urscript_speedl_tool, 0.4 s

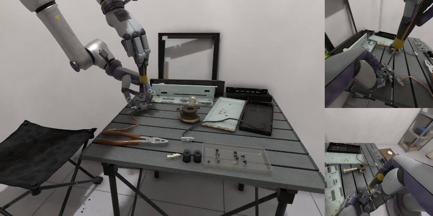R -67 138 665, 16 97 18, 51 8 -86, 14, tips 13 36 136, 24 69 138, 6 64 137, -11 28 71. L -82 297 710, 19 78 -59, -95 0 -31, 30, tips 17 -29 136, 24 -73 137, 5 -78 137, -11 -28 70. Camera 320, 0 40 91, 100 1 0

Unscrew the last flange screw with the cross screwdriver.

speedl(in_tool([-0.003, 0.001, 0.010, 0.00, 0.00, 0.00]), a=5) # right
rq_move(255) # right
set_thumb([0.000, 0.000, 0.000]) # right
set_index([0.000, 0.000, 0.000]) # right
set_middle([0.000, 0.000, 0.000]) # right
set_ring([0.000, 0.000, 0.000]) # right
speedl(in_tool([0.000, 0.000, 0.000, 0.00, 0.00, 0.00]), a=5) # left
rq_move(218) # left
set_thumb([-0.002, -0.002, -0.001]) # left
set_index([0.000, 0.000, 0.000]) # left
set_middle([0.000, 0.000, 0.000]) # left
set_ring([0.000, 0.000, 0.000]) # left
